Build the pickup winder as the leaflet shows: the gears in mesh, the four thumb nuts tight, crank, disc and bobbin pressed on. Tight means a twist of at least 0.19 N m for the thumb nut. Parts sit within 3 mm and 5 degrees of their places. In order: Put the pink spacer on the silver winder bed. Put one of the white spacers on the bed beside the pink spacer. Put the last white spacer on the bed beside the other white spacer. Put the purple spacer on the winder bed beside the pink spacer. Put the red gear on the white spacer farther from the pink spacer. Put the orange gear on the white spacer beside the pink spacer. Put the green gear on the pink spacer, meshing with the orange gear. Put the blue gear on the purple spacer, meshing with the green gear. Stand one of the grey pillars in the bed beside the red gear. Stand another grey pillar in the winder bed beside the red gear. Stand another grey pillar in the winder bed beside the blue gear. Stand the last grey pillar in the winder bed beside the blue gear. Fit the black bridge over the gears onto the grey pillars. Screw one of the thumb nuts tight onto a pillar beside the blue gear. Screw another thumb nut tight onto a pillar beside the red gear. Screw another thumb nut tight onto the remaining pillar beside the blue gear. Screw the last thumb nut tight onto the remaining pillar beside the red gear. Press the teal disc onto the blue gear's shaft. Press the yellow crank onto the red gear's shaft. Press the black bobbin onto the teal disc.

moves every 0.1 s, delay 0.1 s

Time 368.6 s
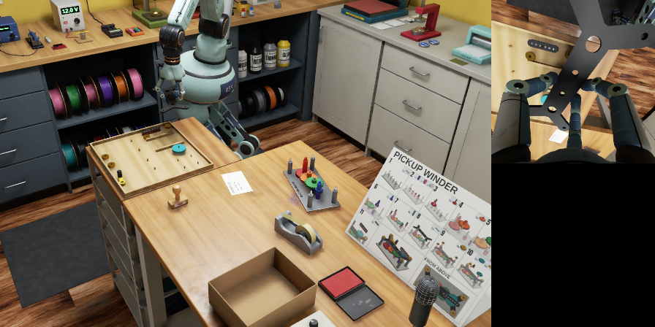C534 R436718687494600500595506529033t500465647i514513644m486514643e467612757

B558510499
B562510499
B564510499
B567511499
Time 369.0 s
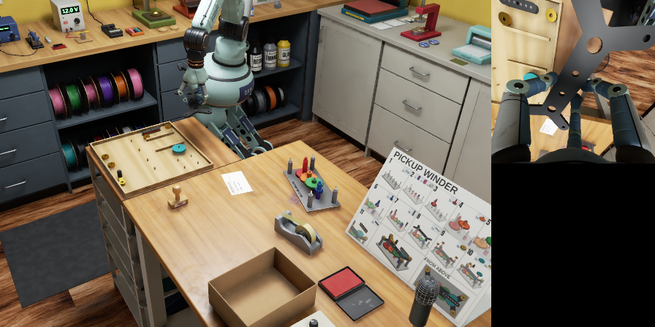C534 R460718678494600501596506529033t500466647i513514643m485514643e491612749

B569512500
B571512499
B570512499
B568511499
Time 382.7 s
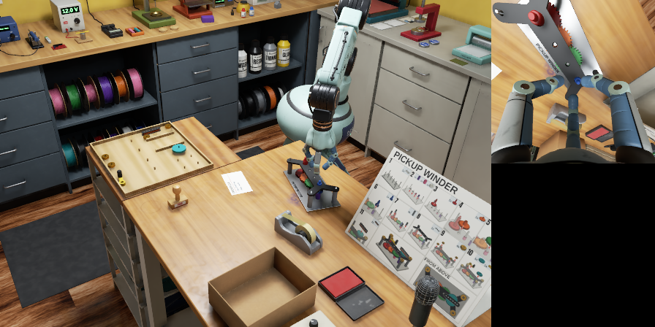C534 R565724576501600500568499427031t500476646i520512646m480512645e592620647

R501506494500516500500t500501501i501500501m499500501
R501506494499516500500t500503499i496498499m504498499
R501505494499516500500t500501501i501501501m499500501
R501505494500516500500t500503499i496498499m504498499
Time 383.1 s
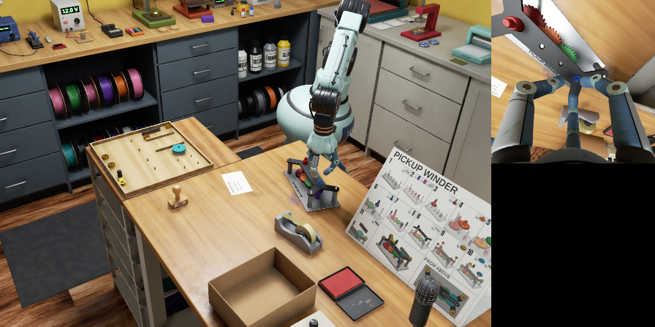C534 R565727574501600500549499413027t500477646i518510646m482511646e591622645

R501505494500515500500t500498501i502501501m498501501
R501506496500509500500t500499501
R501506499t500499501
R500506500
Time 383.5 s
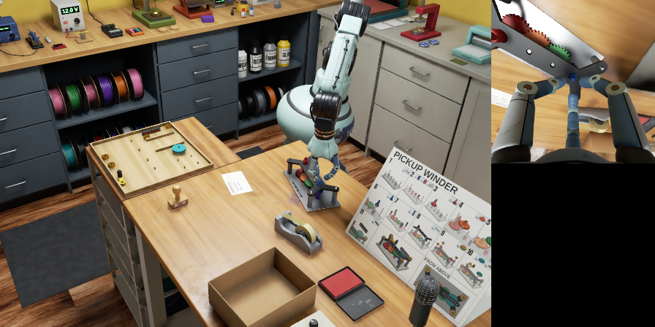C534 R566729571501600499530499405026t500478646i518510646m482510646e591624643

R500506501
R500504501
R500502500
hold
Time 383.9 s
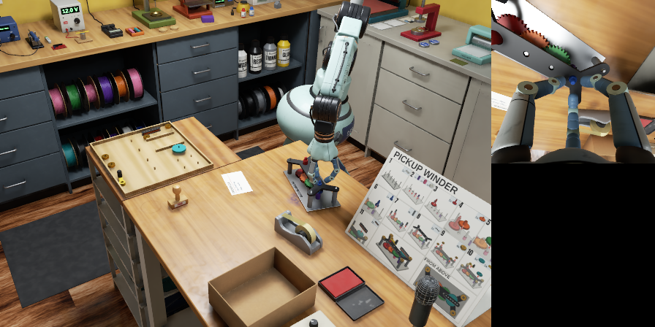C534 R566731571501600499530499405028t500478647i519511646m481511646e591625642

hold
hold
R500502501
R500505501
R500506501
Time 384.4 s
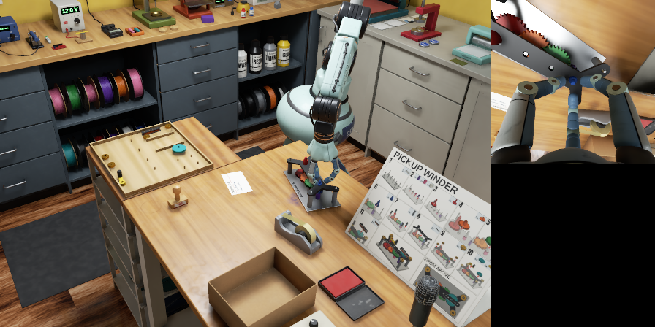C534 R566732572501600499530499405028t500478647i519511646m481511646e591625642

R500505501
R500504500
R500504500
R500503500
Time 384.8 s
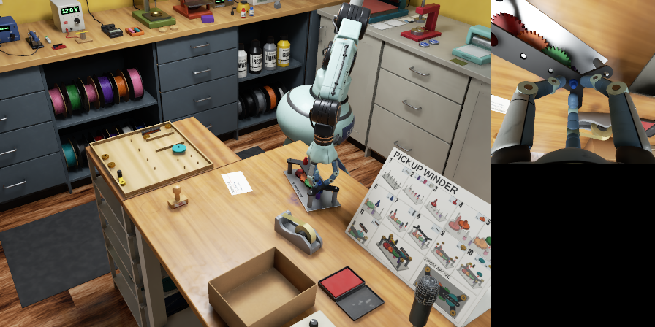C534 R566734572501600499530499405028t500478647i519511646m481511646e591626642

R500502500
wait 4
R501501500
R501501501
R501501501
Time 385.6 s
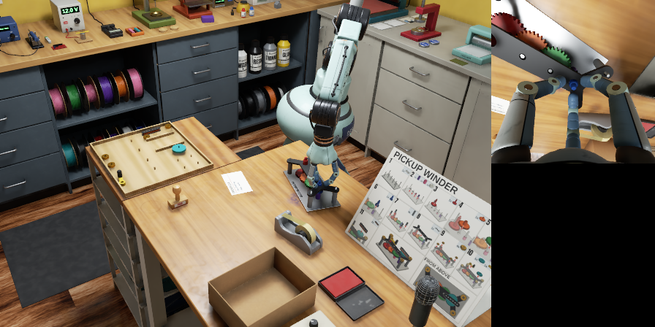C534 R566735572501600499530499405028t500478647i519511646m481511646e591626641

R501501501
hold
hold
Rt500498500
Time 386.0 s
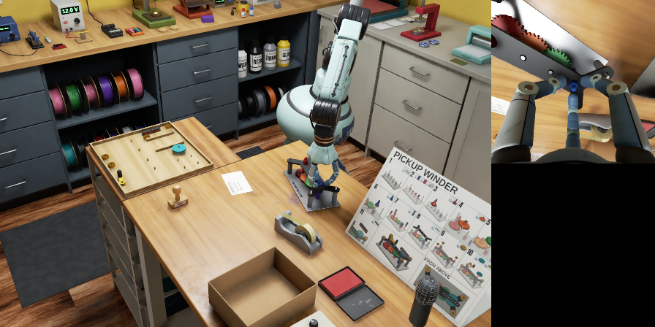C534 R566735572501600499530499405028t500478646i519511646m481511646e591626642

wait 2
Rt500499501
Rt500501500i497498499m503499499
Rt500505498i493496497m507496497
R500501500t500500501i501500500m500500501
hold
Rt500497502i504502502m496502502
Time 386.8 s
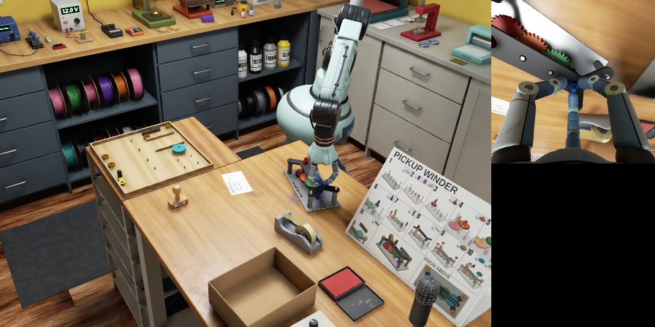C534 R566735572501600499530499405023t500480646i517510646m483510646e591626642

R500499500t500497501
R499497500t500497501
R499492499
R500485499
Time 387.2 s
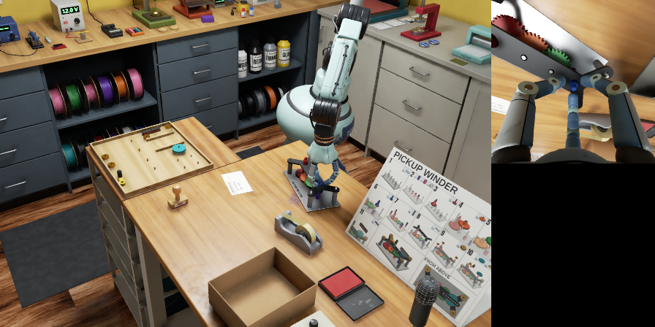C534 R566733572501600499530499405028t500477647i519511647m481511647e591625642

R500482500t500500499
R500481500
R500484500
R500488500
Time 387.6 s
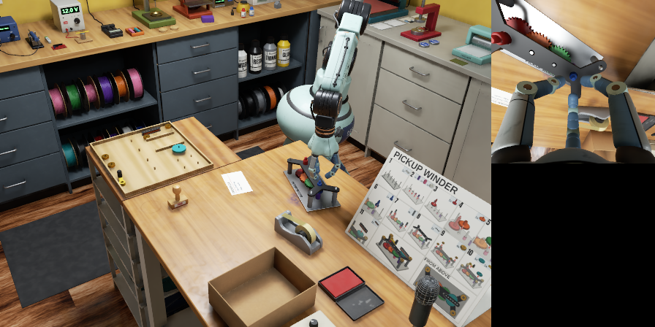C534 R566726572501600499530499405028t500478646i519511647m481511647e592623644

R500493500
R500497500
hold
hold
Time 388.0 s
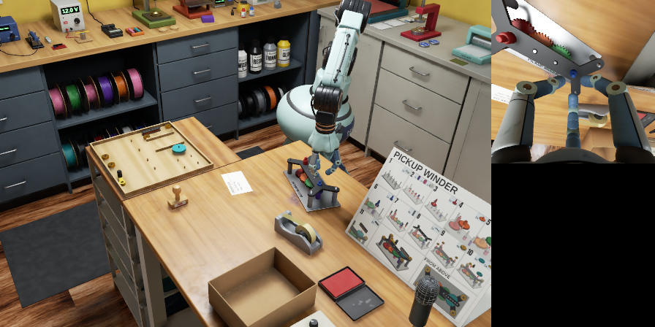C534 R566724572501600499530499405028t500478646i519511647m481511647e592621645

hold
R493499505t500501500i497498499m503498499
R486498511t500505498i493496497m507496497
R477497518t500501500i498499499m502499499
R471496523t500503499i496498498m504498498
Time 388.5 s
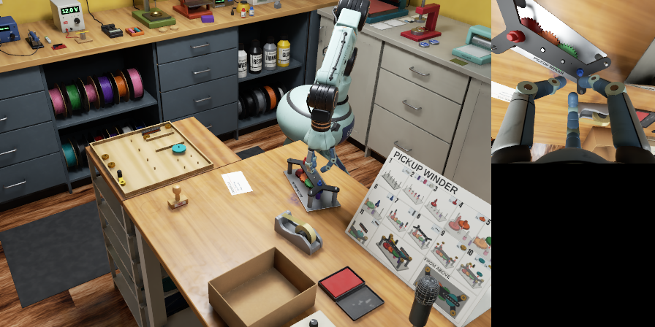C534 R562723575501600499530499405020t500480645i515508645m485509645e591620647

R467495525500501500500t500498501i501501501m499501501
R467496526t500502499i497499499m503498499
R466496527t500502501i500500502m500500502
R466495527i499499502m501499502
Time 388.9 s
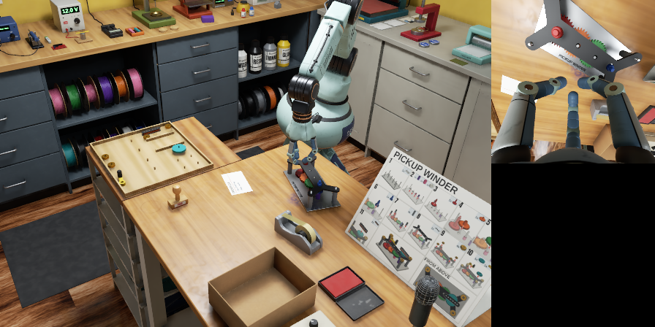C534 R548722586501600499529498404018t500481645i514508645m486508645e585616652

R468495527t500502501
R468496527t500504500i498499500m502499500
R466498528501499500500t500503499i495498498m505497498
R465500529501498500500t500503501i498499500m502499500
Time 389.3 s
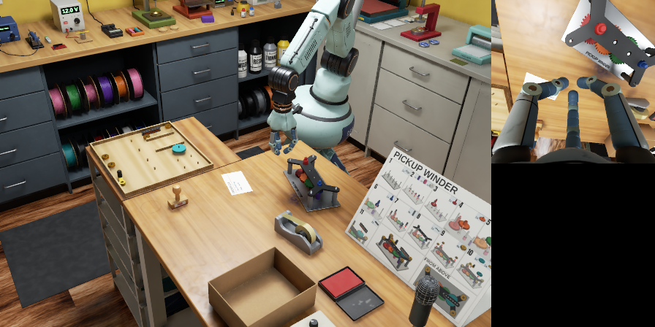C534 R533719598501600499530498404014t500484646i513507647m487507647e579613657

R464503530500498501500t500501499i496498498m504498498
R463504531500498501500t500502501i500500501m500500501
R464503532500498500500t500503499i497498499m504498499
R465503531501498500500t500501501i501500501m499500501
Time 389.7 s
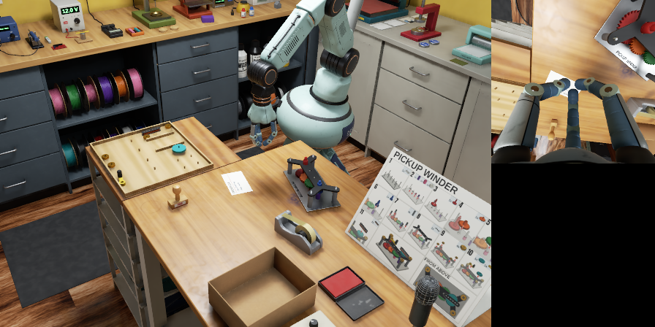C534 R515721613502600498533498406008t500487646i510506646m490506646e570612663

R465503531501498501500
R465502530500498501500i501500500m499500500
R464502530500498500500t500501500i500500501m500501500
R462503530501498500500i499500500m501500500
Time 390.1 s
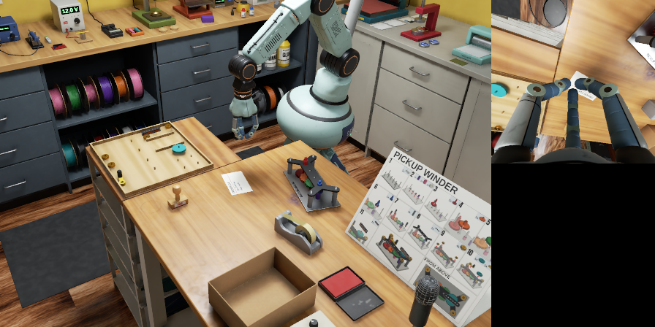C534 R502722624502600499536498407008t500487647i510506646m490505646e563613666

R463504529501498501500t500504498i495498498m504498498
R464504530500498501500t500501500i499500500m499500501
R464503532500498501500t500503498i496498498m503498498
R464503532500498500500t500503501i498499501m502499501
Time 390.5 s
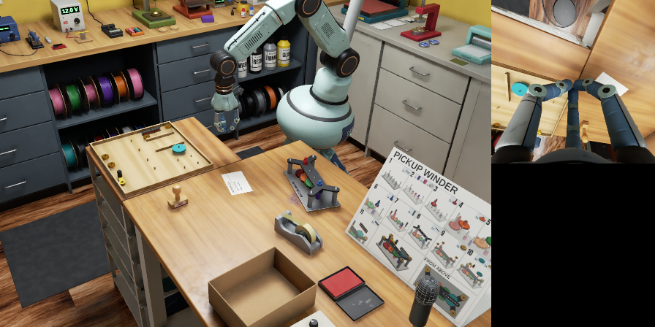C534 R483723639501600499539499408003t500490646i508505646m492505646e550617672

R464503531500498500500i497498501
R464502530500498501500t500503501m502499501
R463502531500498501500
R463503532501498501500t500505498i494496497m506497497
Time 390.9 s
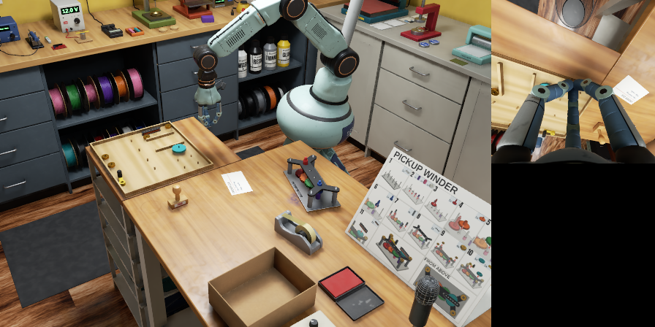C534 R470724651502600499542498409001t500492647i507504648m492504647e542621677

R464504532501498500500t500509496i490494494m510494494
R465505530500498500500t500511494i487492492m513493492
R465509529
R467513527m512493493
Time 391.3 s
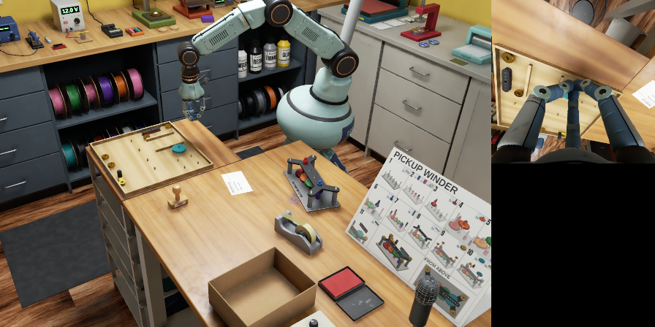C534 R454726664502600499544498410000t500494647i506504647m494504647e531628684

R468514527
R468513527
R469513528
R469513529
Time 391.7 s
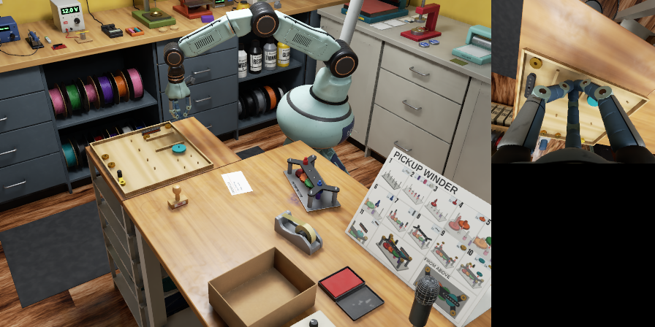C534 R439732676502600499544498410000t500494647i506504647m494504647e520640690

R469514529
R471515527
R481513517
R493510506
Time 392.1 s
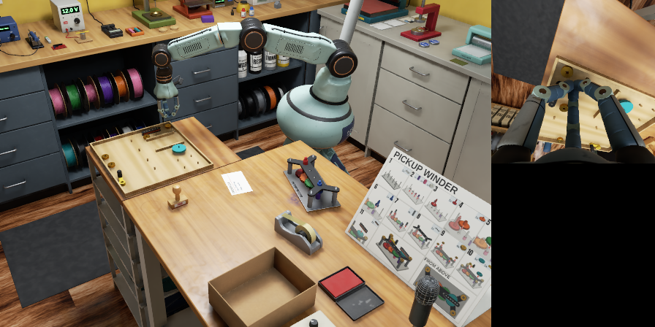C534 R426738688502600499544498410000t500494647i506504647m494504647e510660698

R498508502
R498507501
R499505501
hold
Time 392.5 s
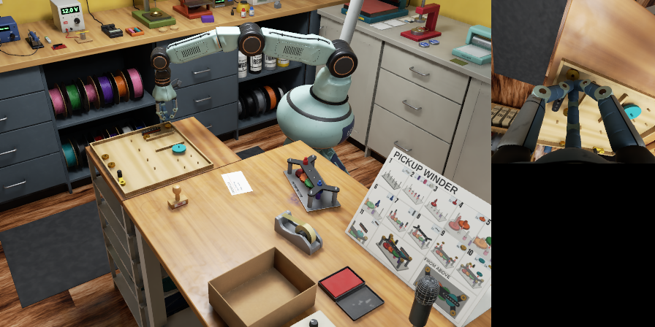C534 R426742689502600499544498410000t500494647i506504647m494504647e509662699

hold
hold
hold
R500504500500500501500
R500507500
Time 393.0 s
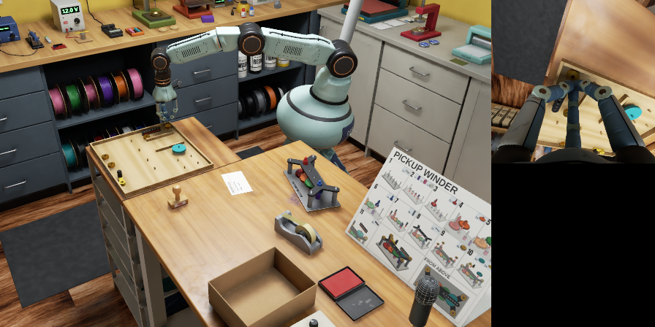C534 R426742689501600499544499410000t500494647i506504647m494504647e510661699

R500508500501500501500
R500508500501500501500
R500506500
R500503500
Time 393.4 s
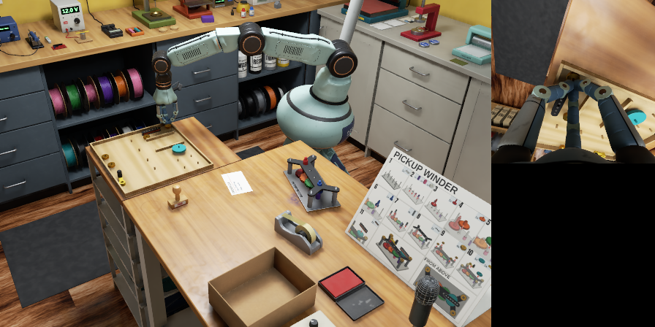C534 R426745689500600500544500410000t500494647i506504647m494504647e510661698

R500502499
hold
R500500500
hold
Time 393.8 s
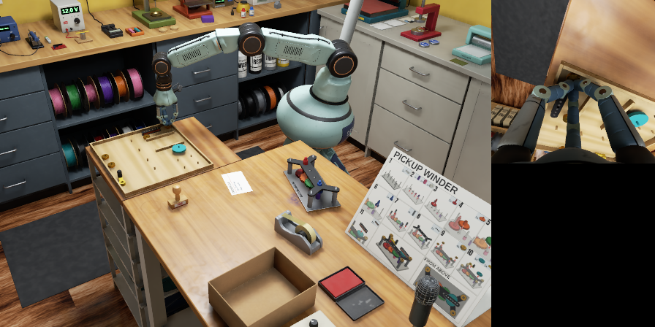C534 R426746689500600500544500410000t500494647i506504647m494504647e509662698

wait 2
R501501501
R502503503
R501503502
R500502501
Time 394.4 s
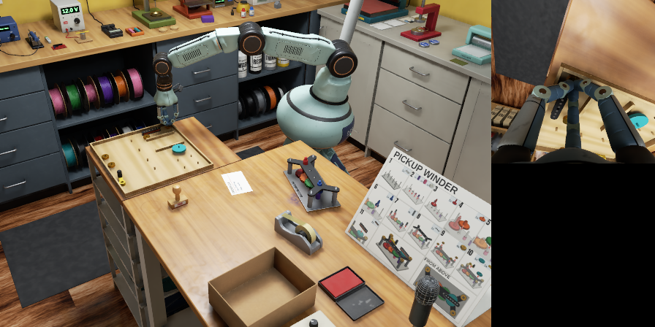C534 R426746689500600500544500410000t500494647i506504647m494504647e510661698

R500502500
R500502500
hold
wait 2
R499501498
